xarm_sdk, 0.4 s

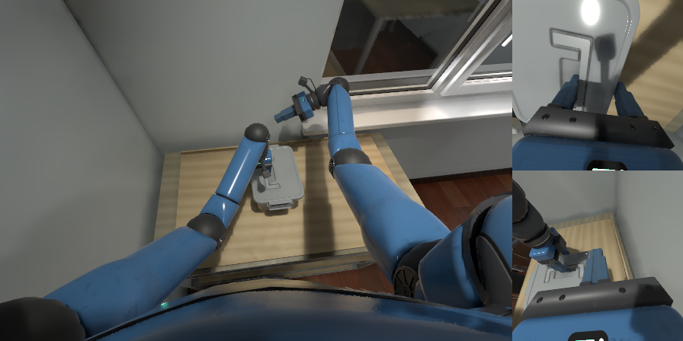R 684 -170 287, 1 87 -50, 100 -1 0, 0. L 540 -76 141, 0 -3 -100, 1 100 -3, 65. Base. Camera 99 -9 855, 54 -7 -84, -13 -99 0
right.set_servo_cartesian([683.6, -169.9, 286.9, 180.0, -60.3, 89.5])
right.set_gripper_position(0)
left.set_servo_cartesian([539.8, -76.1, 140.7, -178.4, -0.1, 179.7])
left.set_gripper_position(588)
base.move(0.0, 0.0, 0.0)

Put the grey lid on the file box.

right.set_servo_cartesian([683.8, -169.8, 286.8, 180.0, -60.3, 89.5])
right.set_gripper_position(4)
left.set_servo_cartesian([539.9, -76.2, 138.6, -179.9, 0.1, 179.7])
left.set_gripper_position(724)
base.move(0.1, 0.2, 0.0)
